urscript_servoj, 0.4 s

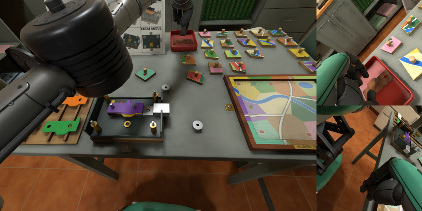R joints 9 51 40 142 116 -111 -41, 296 -260 852, -1 0 -100, -2 100 0, 0, tips 15 59 118, 24 48 125, 5 40 120, -10 42 60, -21 41 54. L joints 114 -14 -79 12 70 -60 18, 789 -30 848, 1 0 -100, -98 18 -1, 14, tips 17 -26 107, 17 -67 108, 6 -44 74, -10 -40 66, -21 -39 59. Torso joints 96. Base. Head 6 34. Camera 233 10 1107, 59 9 -81, 10 -99 -4
servoj([0.1594, 0.8924, 0.7018, 2.4822, 2.0230, -1.9330, -0.7167]) # right
rq_move(255) # right
set_thumb([0.015, 0.059, 0.118]) # right
set_index([0.024, 0.048, 0.125]) # right
set_middle([0.005, 0.040, 0.120]) # right
set_ring([-0.010, 0.042, 0.060]) # right
set_little([-0.021, 0.041, 0.054]) # right
servoj([1.9860, -0.2517, -1.3734, 0.2018, 1.2186, -1.0452, 0.3125]) # left
rq_move(218) # left
set_thumb([0.017, -0.026, 0.107]) # left
set_index([0.017, -0.067, 0.108]) # left
set_middle([0.006, -0.044, 0.074]) # left
set_ring([-0.010, -0.040, 0.066]) # left
set_little([-0.021, -0.039, 0.059]) # left
set_torso([0.096])
set_base([0.000, 0.000, 0.0000])
set_head([0.1095, 0.5909])

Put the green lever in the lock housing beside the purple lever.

servoj([0.1623, 0.8944, 0.7040, 2.4819, 2.0270, -1.9334, -0.7146]) # right
set_thumb([0.016, 0.055, 0.120]) # right
set_index([0.022, 0.043, 0.123]) # right
set_middle([0.006, 0.045, 0.123]) # right
set_little([-0.021, 0.041, 0.053]) # right
servoj([2.0538, -0.1938, -1.5177, 0.3061, 1.3660, -1.0888, 0.3635]) # left
rq_move(197) # left
set_thumb([0.016, -0.021, 0.107]) # left
set_index([0.016, -0.072, 0.108]) # left
set_middle([0.006, -0.044, 0.075]) # left
set_ring([-0.010, -0.040, 0.067]) # left
set_little([-0.021, -0.039, 0.060]) # left
set_base([0.000, 0.000, -0.0001])
